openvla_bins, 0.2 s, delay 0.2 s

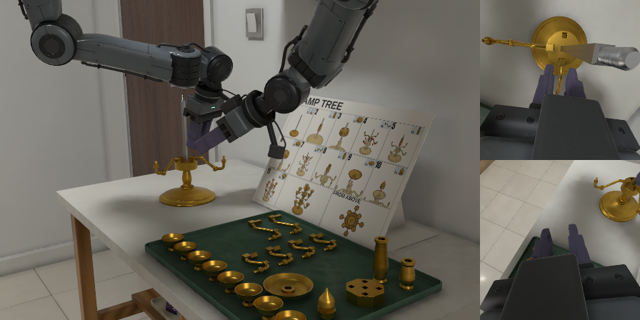R -66 -35 1093, -73 43 53, 42 -33 84, 27. L -110 -45 1379, -24 87 43, 58 -23 78, 21. Base. Camera 450, -2 -97 -25

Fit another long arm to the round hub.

137 137 129 128 116 105 72 127 124 117 131 152 128 68 128 128 128
